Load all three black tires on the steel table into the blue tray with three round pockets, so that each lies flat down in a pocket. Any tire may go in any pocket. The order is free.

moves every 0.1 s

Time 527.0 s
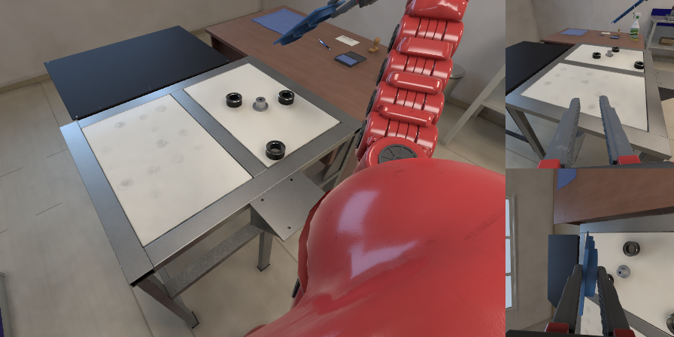C550 R551557442467564569537577447020e566541354 L368585318550536579586491450027e366576229

R500476499e499479502 L501477499e500477502
R500476499e499478502 L500477499e499477501
R500478499e499481502 L500478498e500478501
R500482498e500486502 L500483498e500482502
R500488498e501493503 Le500489502
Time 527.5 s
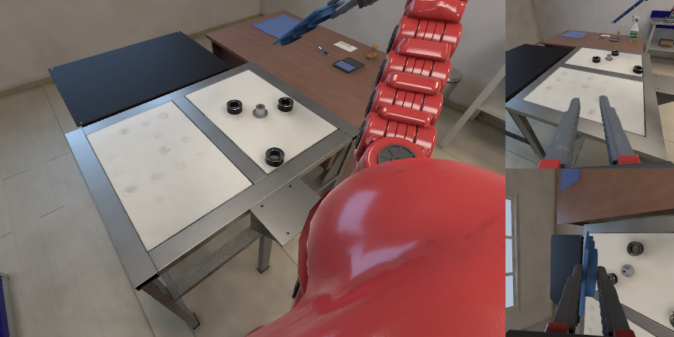C550 R551558443467564569537576447020e566541354 L368585318550536579586491450027e366576229

hold
hold
hold
R500497498 L500498499
hold
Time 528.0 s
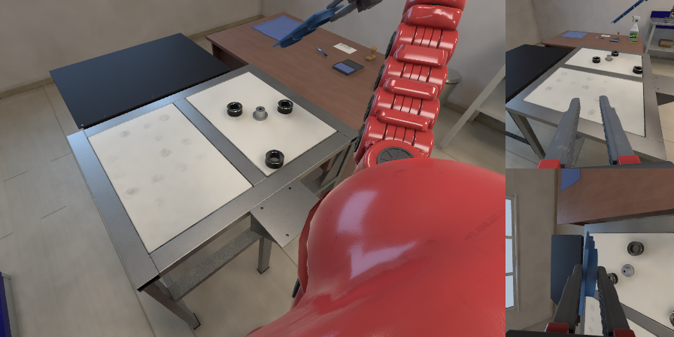C550 R551559442467564569537576447020e566543354 L368587318550535579586491450027e366578229

hold
R492499499500501504500
R482501500498502508500
R463505500495503515500
R447507500492504521500
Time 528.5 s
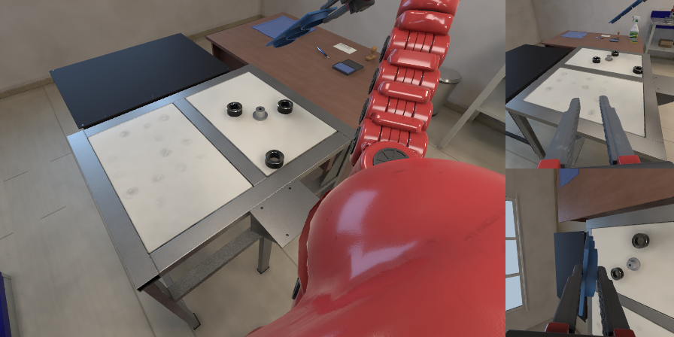C550 R546560443464563569531578445020e565545355 L368587318550536579586491450027e366577230

R434509498489505525500
R428510496487505526500
R427511493485504526500
R427511491483504526500
R427511487481504526500
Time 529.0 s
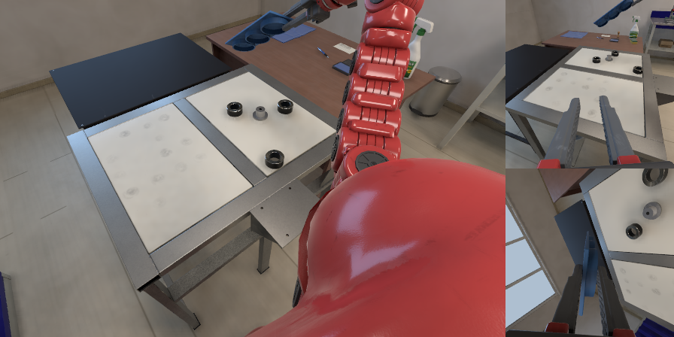C550 R516565441445559559498570428020e555553360 L368587318550536579586491450027e366577230

R428511485480504525500
R429512482479504524500
R429511480478503523500
R431510477477503522500
R433510474475503521500
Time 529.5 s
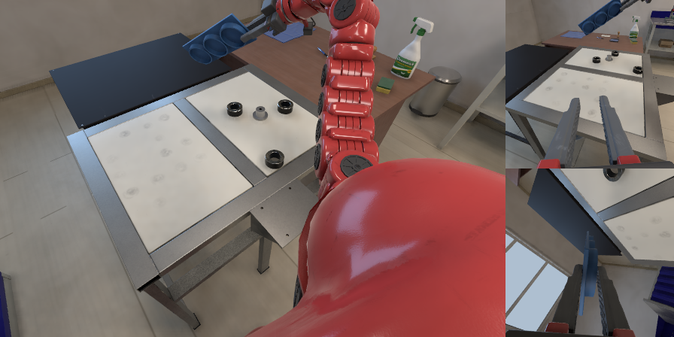C550 R491570435431556547477544413020e544560363 L368587318550536579586491450027e366577229

R434510471474503520500
R435511469473502519500
R437511467472502518500
R439511465471502516500
R440511462470501514500e473512500 Le499500501
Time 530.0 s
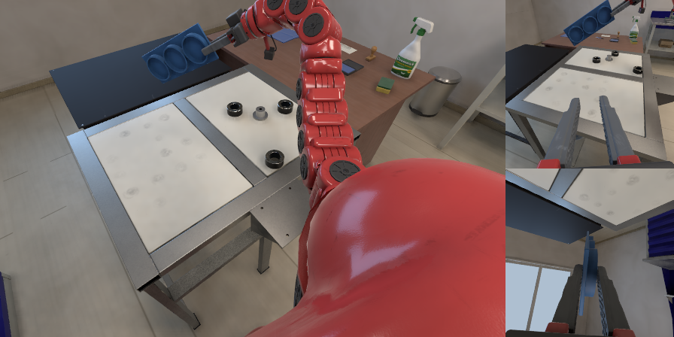C550 R462576422418551527467498406020e532568364 L368587318550535579586491450027e366577229

R443511460469501513500
R445511457468500512500
R447511455467500510500
R449511454467500508500
R451511453466500506500
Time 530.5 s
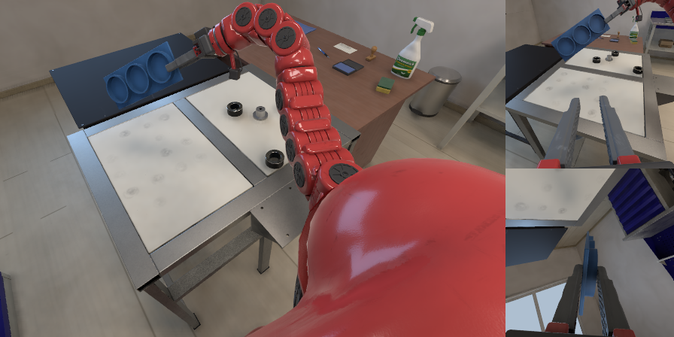C550 R440581406412547506469453417020e522573364 L368587318550535579586491450027e366577229

R453511451466500505500
R456511450466499503500e477505494
R458511448466499501500
R461511447466498500500
R464511445466498498500
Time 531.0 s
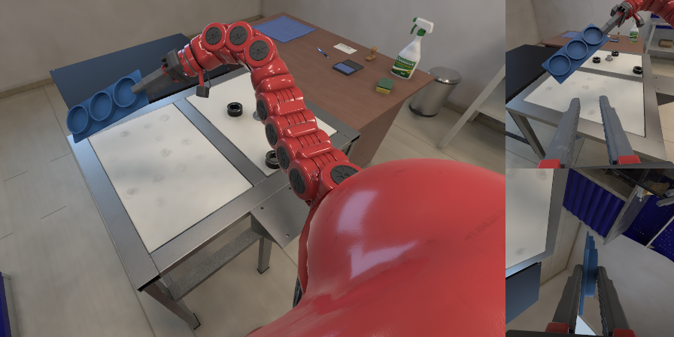C550 R422587386411543483471420448020e512576361 L368587318550535579586491450027e367578230

R465511444466497497500
R467512441469494495500e477499494
R468513437474491496500e474500493
R470514432482486497500e472505492
R472515428488482500500
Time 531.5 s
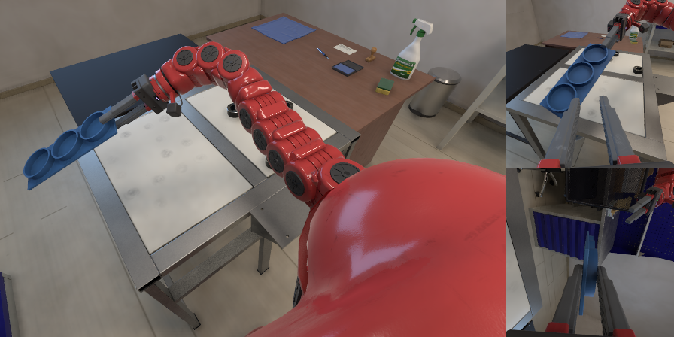C550 R409593362417537459470407477020e503577357 L368588318550535579586491450027e367578230

R475516424493478502500
R478515425495477504500
R483512437497480504500
R489509452498485503500
R495504471499491502500
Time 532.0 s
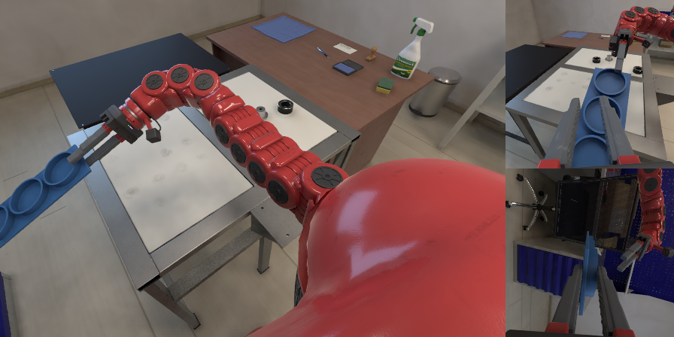C550 R401598336431532436479405476020e490583353 L368587318550535579586491450027e367577230

hold
R501499495
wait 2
R501498499499500501500
R501498499 L502499500500500500492
L504504502
L505511505501500501500
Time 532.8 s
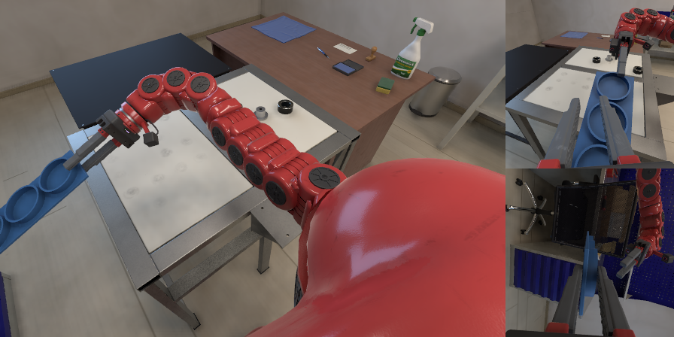C550 R401598334432532434480405476020e488584352 L368587319550535579586491450027e367578230

L508520510502500501500
L510527514503500501500
L511531515503500501500
L510532514
L507529510
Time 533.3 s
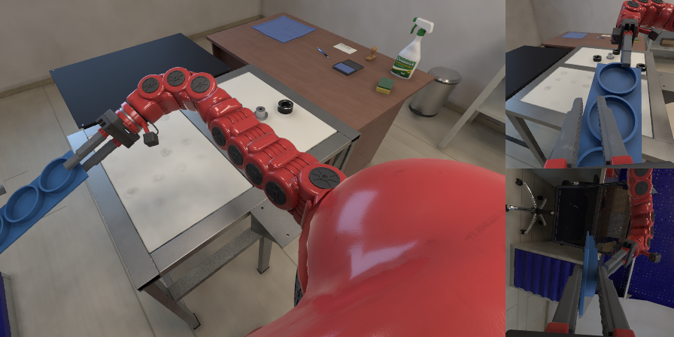C550 R401598334432532434480405476020e488584352 L371598323550533580586494449019e370587233

L505525506501500501500
L502519502
L501512500
L501506499
hold
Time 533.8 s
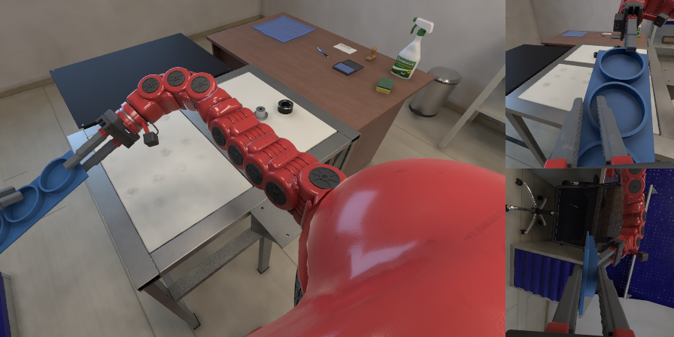C550 R401598334432532434480405476020e488584352 L372606325550533580586495449019e372592235

hold
hold
L501499499500500500481
hold
hold
hold
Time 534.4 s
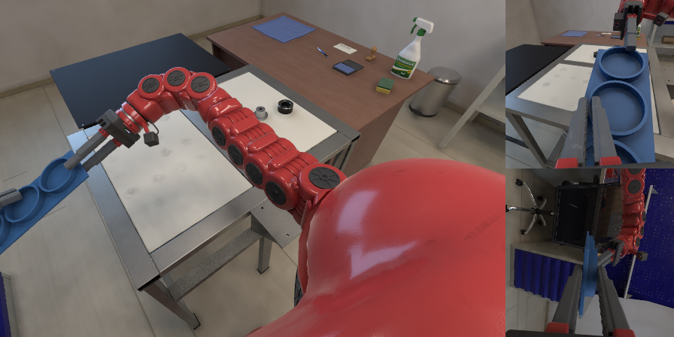C550 R401598334432532434479405476020e488584352 L372606325550533580586495449006e372593235

R501498499
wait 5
L502498501
hold
hold
R501499499500500501540
R501499498500500500540
R501499498500500500540
R501499498500500500540
R501499498500500501540
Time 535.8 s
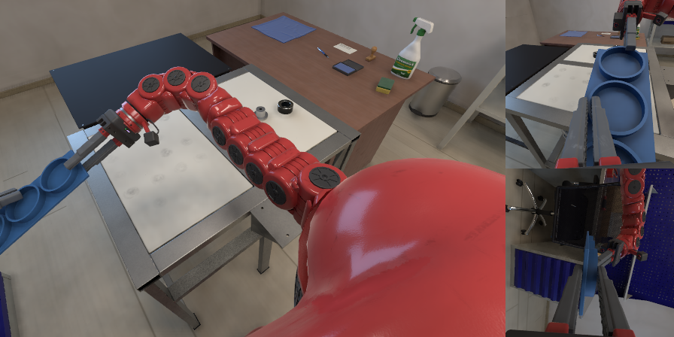C550 R401598334432532434479405476021e488584352 L372606325550533580586495449006e372593235

R500499499500500501540
R501499499500500501540
R501499499500500500538
hold
hold
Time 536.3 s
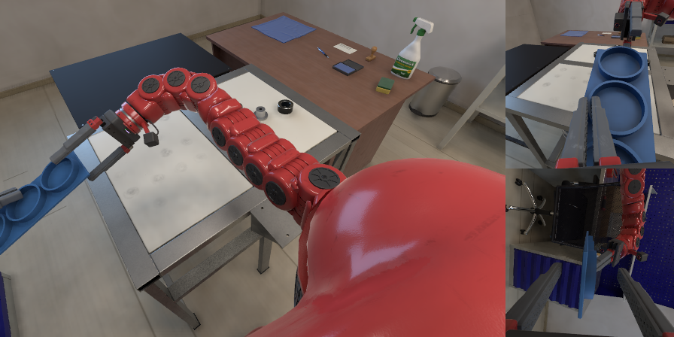C550 R401598334432531434480405476080e488584352 L372606325549533580586495449005e372592235

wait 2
R503498501
R506496504
R513493511
R522489520
R527487530499502499500
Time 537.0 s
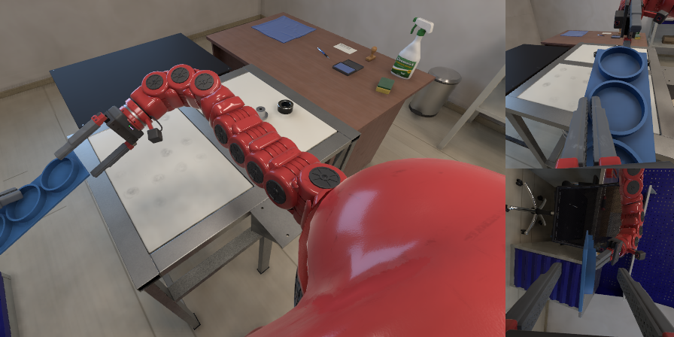C550 R404597337432531434480405476080e490584354 L372606325549533580586495449005e372592235

R527486537497506498500
R517490544494512495500e520481517
R503495549491520492500e518480511 Le498500502
R492503554487527490500e514480507 Le498501502
R487507557485531490500
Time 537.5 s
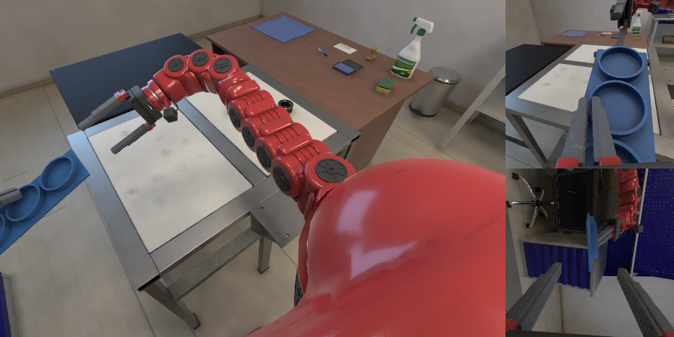C550 R408594354423531444470405489080e498577359 L372606325549533580586495449005e372593235

R487511561483534490500
R490512564483535491500
R495514565482536492500e509498499 Le499500501
R500513566482535493500e508500499 Le499499501
R505515567481536495500e509502498
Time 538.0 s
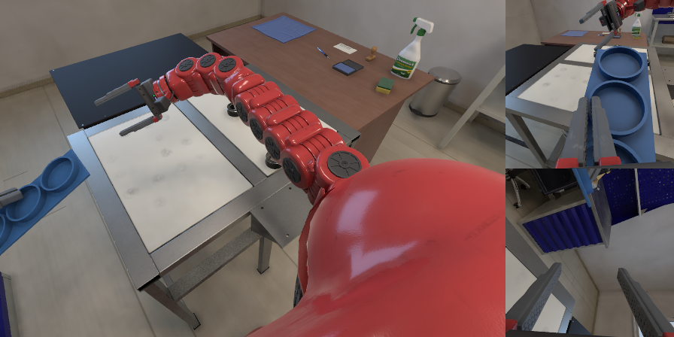C550 R404598377409531471462411524080e502574360 L372606325549533580586495449005e372593235

R509515568480535496500e507505500 Le498500502
R514515568480536498500 Le498497500
R518515568480536500500
R523516566480536501500
R528518566480535503500
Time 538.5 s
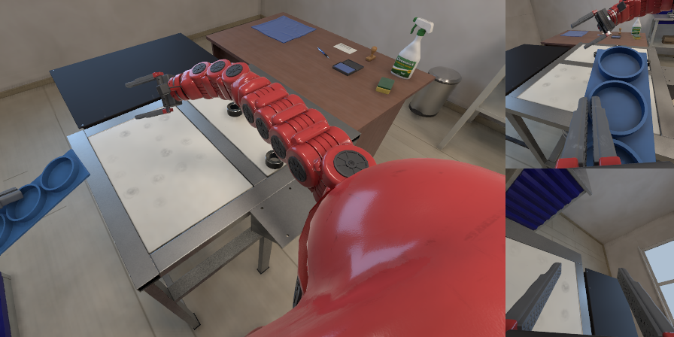C550 R409605407406532510482426565080e505575360 L372606325549533580586495449005e372592235

R534518565481535504500
R538518564482535505500
R543519561482536506500
R547519559482536508500
R552519557483536510500
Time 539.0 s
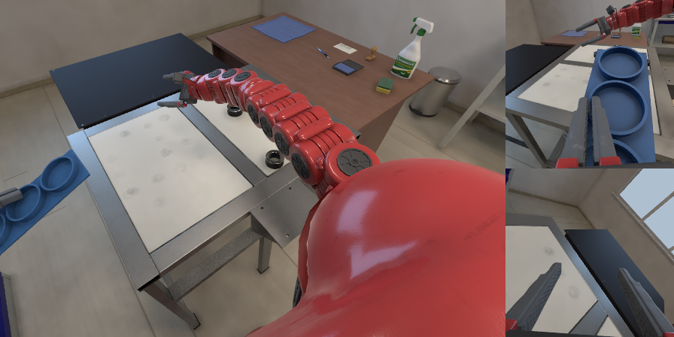C550 R422612430415533541517444581080e508576361 L372606325549533580586495449005e372592235

R555519553483535511500
R559521549484535512500
R563522546485535513500
R567523543486536514500
R570524539487536515500
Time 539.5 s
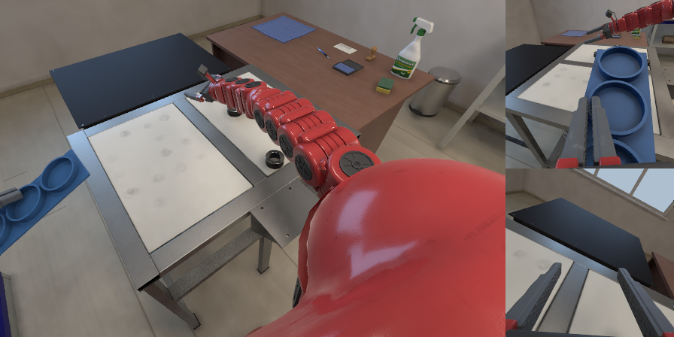C550 R447621453438533571565471570080e511581362 L372606325549533580586495449005e372592235

R572525534488536516500
R573525530490535517500
R567523523492531515500
R554519516495525512500
R537513509497517508500
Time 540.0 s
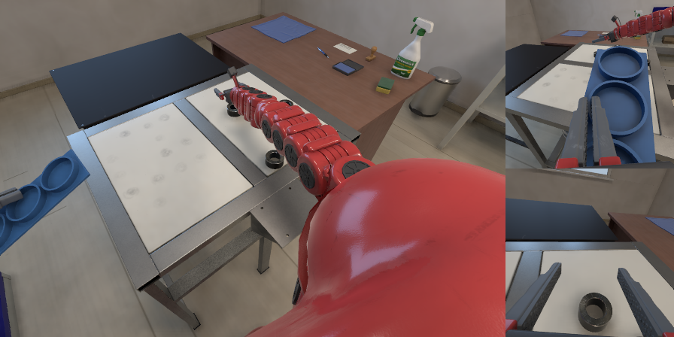C550 R474631465466535588593496537080e516590361 L372606325549533580586495449005e372592235

R519506504
R509502501
R503500499500502501500
hold
hold
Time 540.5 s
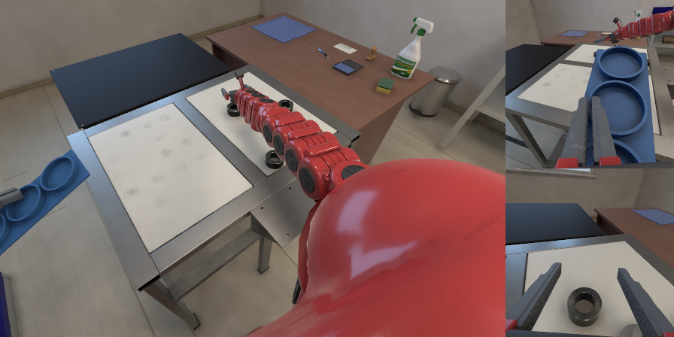C550 R479633466473534590596500529080e516593361 L372606325549533580586495449005e372592235

L501501504499499500500
R500498499 L502504512499498501500
L503510526498495502500
L504515539497493502500
L505519550496490503500
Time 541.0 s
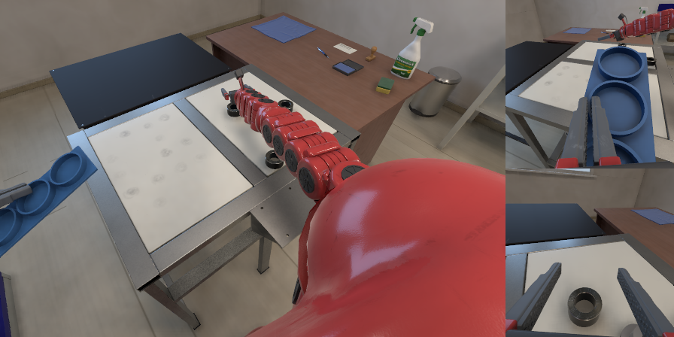C550 R479633466473534590596500529080e516593361 L372608330547535581587495451005e373592239

L507522556496488503500
L509525558495487504500
L511526558495486504500
L513527557494486504500
L516528555494485504500
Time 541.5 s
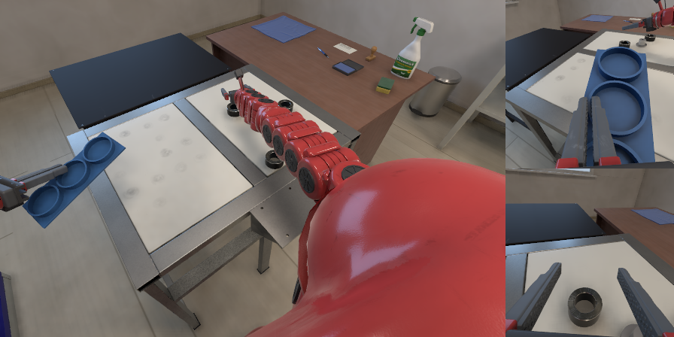C550 R478633466473534590596500529080e516593361 L376619355531542585594496467005e380588253

L520528553493485504500
L523530551493484503500
L526530547493483503500
L530533544492483503500
L535533539492483503500
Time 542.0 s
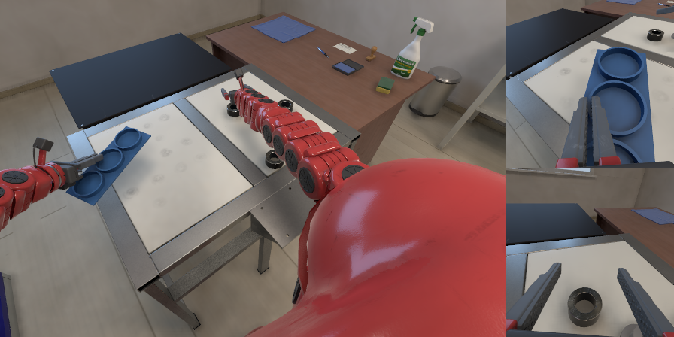C550 R479633466473534590596500529080e516593361 L383631374514550585599497485005e392584271

L538534534491483502500
L540534526492483502500
L538531520492484501500
L531524513494487501500
L523518507495491501500
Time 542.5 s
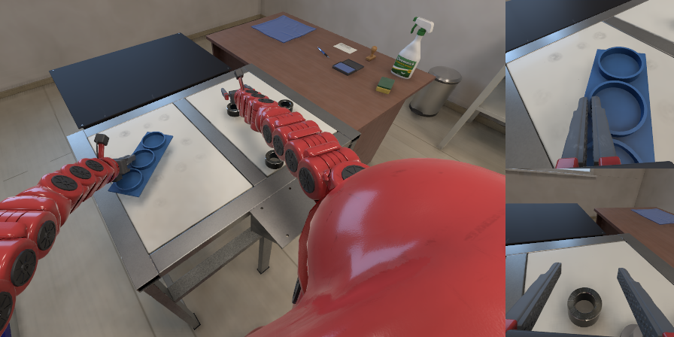C550 R478633466473534590596500529080e516593360 L399647387494560580600499509005e412579290

L513509502497494501500
hold
hold
R500498498
hold
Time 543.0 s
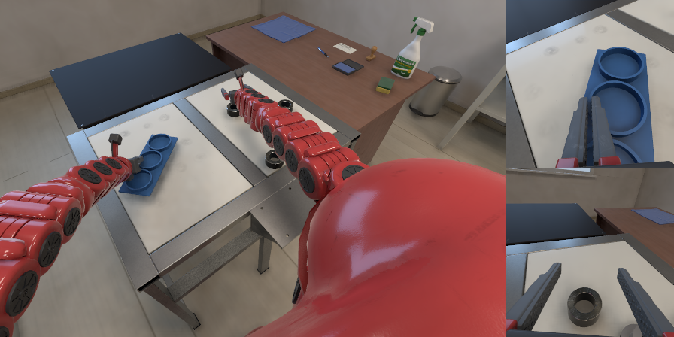C550 R479633466473534590596500529080e516593360 L402649388489562578599500514005e418578294

hold
R500498498
hold
L498497497
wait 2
L499498498
hold
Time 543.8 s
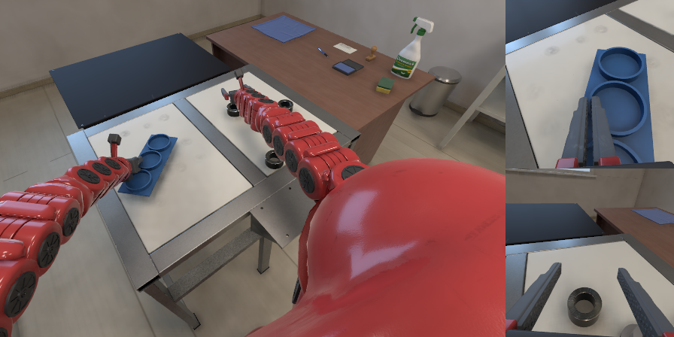C550 R478633466473534590596500529080e516593360 L402649388489562578599500514005e418577294

hold
L500499498501500499500
L500504498501500498500
L500511498501500497500
L500517498500500497500
L500519498
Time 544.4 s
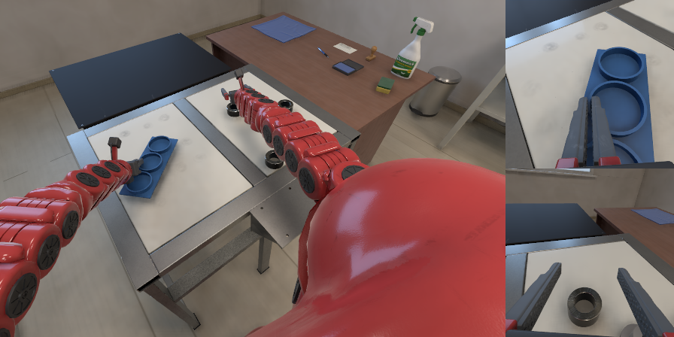C550 R478633466473534590596500529080e516593360 L402653388490562578599498514005e416581294

L501517498
L501513498
hold
hold
hold
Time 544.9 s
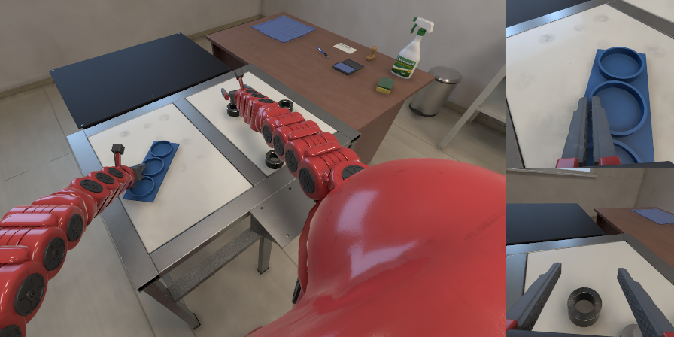C550 R479633466473534590596500529080e516593360 L402658387491562578599497514005e415586294

hold
hold
hold
hold
L501498499
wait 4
L500498498500500499522
hold
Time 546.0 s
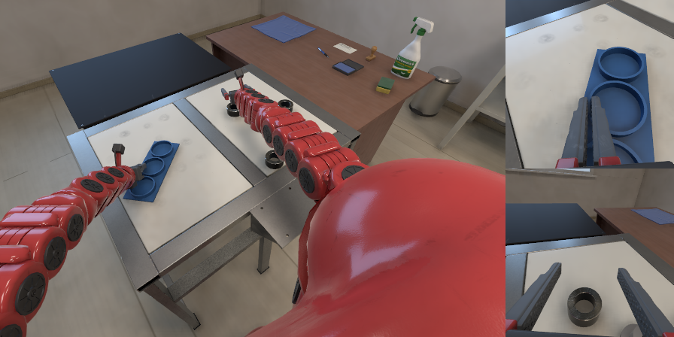C550 R479633466473534590596500529080e516593360 L402658388491562578599497514005e415586294

hold
hold
hold
hold
hold
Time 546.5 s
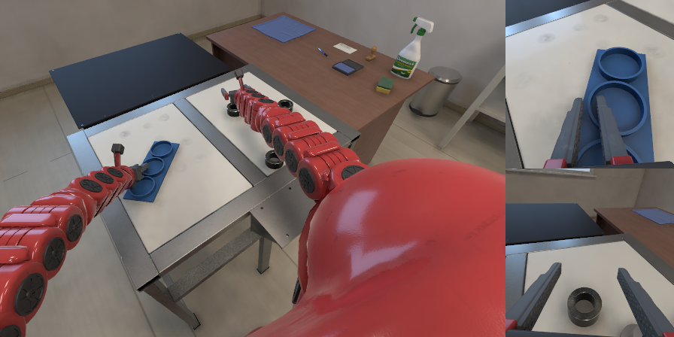C550 R478633466473534590596500529080e516593360 L402658388491562578599497514026e415586294

hold
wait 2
L500496499
L500492499
L499483498
L496472498
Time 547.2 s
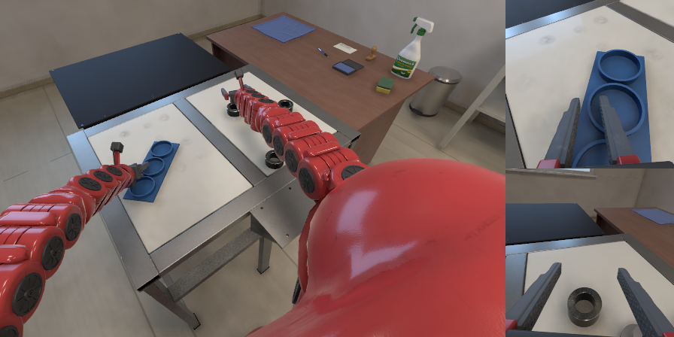C550 R478633466473534590596500529080e516593360 L402656387491562578599497514027e415584294

L484463496500498500500
L466462492500495500500
L448465487500492500500
L432470482500489500500
L424474478500488500500
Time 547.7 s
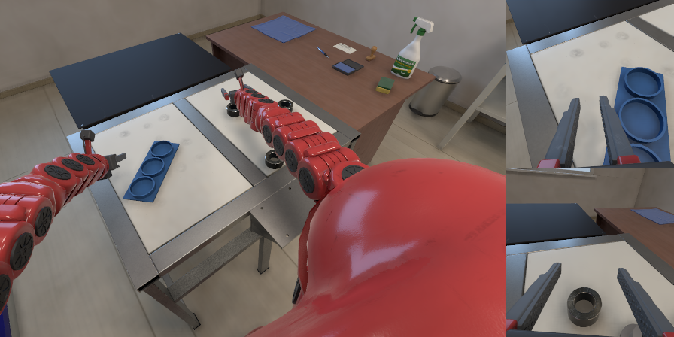C550 R478633466473534590596500529080e516593360 L385642384484562577597497523027e411573291

L420475474500488500500e463485486
L420475471500488500500e461488483
L420475467500487500500e461491479
L422476465500487500500
L424476463500487500500
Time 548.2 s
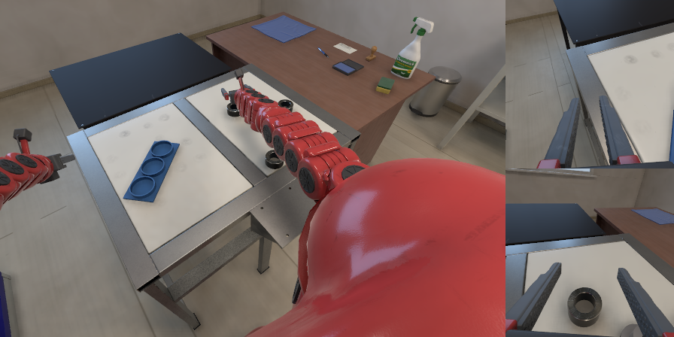C550 R479633466473534590596500529080e516593361 L354633372471562573592497539027e397568284

L433479466500489500500e469490482
L448483471500492500500
L466488480500495501500
L482493488500497500500
L493497494
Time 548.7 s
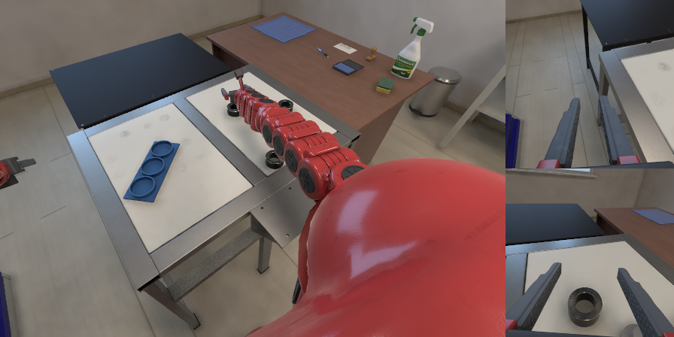C550 R479633466473534590596500529080e516593361 L337628364465562570588497547027e388565278

hold
L501499498
hold
L501499498
R500503498e498507501 L501504498e499508501
R500512498e498515501 L501512499e499516501
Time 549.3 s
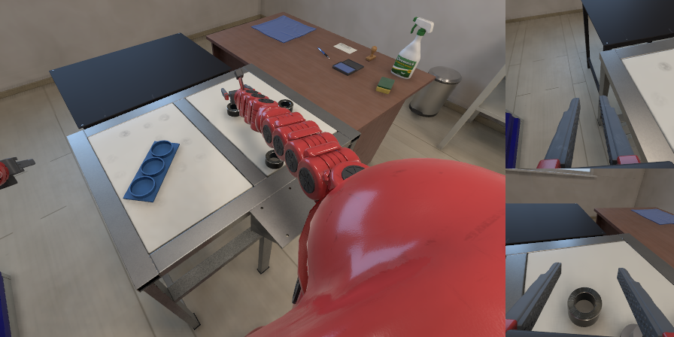C550 R479633466473534590596500529080e516593361 L336628363465562570588497548027e387564278

R500522498e498525501 L501522499e499526501
R500528499e498530501 L500528499e499531502
R500528499e498531501 L500529499e500532502
R500523499e498526501 L500523498e499526501
L501514498
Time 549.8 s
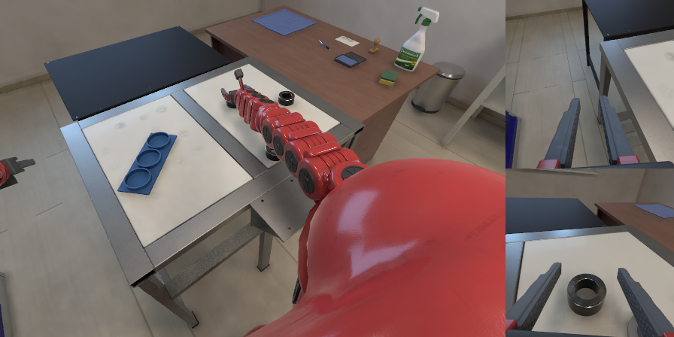C550 R478633466473534590596500529080e516592360 L336628363465562570588497548027e387564278

L501505498
R501500498
hold
hold
hold
